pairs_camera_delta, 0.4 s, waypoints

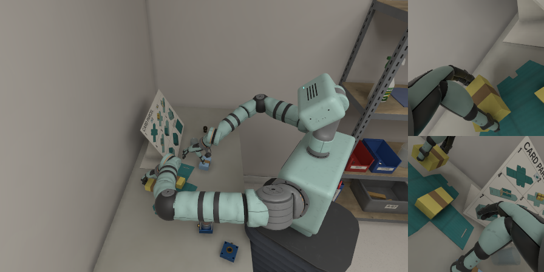R -53 123 1220, -3 78 62, -93 -24 26, 81, tips 12 -15 101, 18 94 102, 3 93 103. L -235 227 1128, -4 78 62, 97 18 -17, 73, tips 13 7 104, 17 -78 105, 3 -79 105. Base. Camera 958, 3 -78 -62

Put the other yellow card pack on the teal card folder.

R: position x=+0 y=+0 z=+0 thumb thumb_x=+0 thumb_y=+0 thumb_z=+0 index index_x=+0 index_y=+1 index_z=+0 middle middle_x=+0 middle_y=+0 middle_z=+0 | L: position x=+71 y=+5 z=+20 rotation rx=-0.3 ry=+5.3 rz=+3.4 grip=-16 thumb thumb_x=+0 thumb_y=-18 thumb_z=+3 index index_x=+0 index_y=+13 index_z=+0 middle middle_x=+0 middle_y=+8 middle_z=-1 | base forward=+0 left=+1 turn_left=+0.0
